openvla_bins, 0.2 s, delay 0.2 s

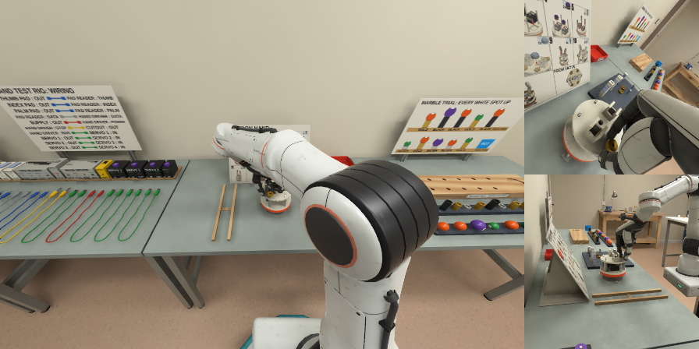R 26 66 725, 0 78 62, 96 -16 21, 10, tips 22 44 176, 22 89 178, 9 62 105, -14 57 93, -30 56 85. Base. Camera 620, 0 -78 -62

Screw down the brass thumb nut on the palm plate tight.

128 133 122 128 128 127 0 128 129 127 129 127 127 128 128 126 128 128 126 128 129 126 128 128 128
